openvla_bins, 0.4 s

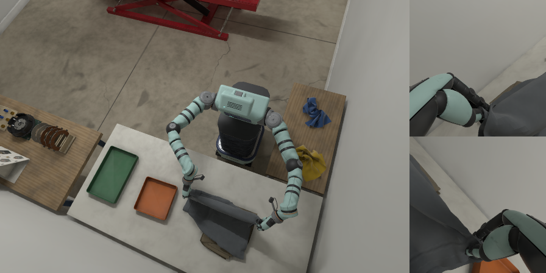R -103 359 1416, 4 50 86, -38 81 -45, 0, tips 13 32 105, 18 43 105, 3 41 105. L 283 466 1237, -33 32 89, 60 -65 46, 0, tips 10 -34 104, 19 -41 105, 4 -39 104. Base. Camera 1580, -10 -36 -93

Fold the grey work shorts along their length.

129 126 128 128 128 128 0 128 128 128 128 128 128 128 128 128 129 125 128 128 128 128 0 128 128 128 128 128 128 128 128 128 128 128 128
